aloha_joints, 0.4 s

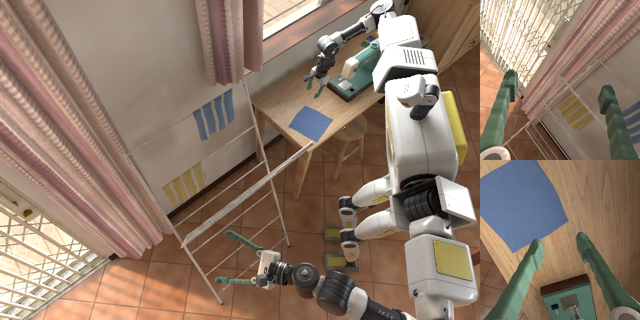R joints 23 92 -32 117 -62 -17 73, 331 -594 941, 10 -10 -99, 64 -75 14, 51. L joints 137 86 -104 110 -29 -6 124, 663 498 1385, 93 -25 -26, -13 -90 41, 124. Torso joints 538. Camera 554 772 2408, 8 -51 -85, -99 -10 -4
[2.394, 1.496, -1.823, 1.923, -0.508, -0.110, 2.161, 1.00, 0.410, 1.606, -0.553, 2.044, -1.085, -0.303, 1.276, 0.41, 0.538]

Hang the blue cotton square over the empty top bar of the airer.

[2.393, 1.497, -1.823, 1.924, -0.507, -0.110, 2.161, 1.00, 0.385, 1.439, -0.575, 1.902, -1.051, -0.407, 1.075, 0.29, 0.538]
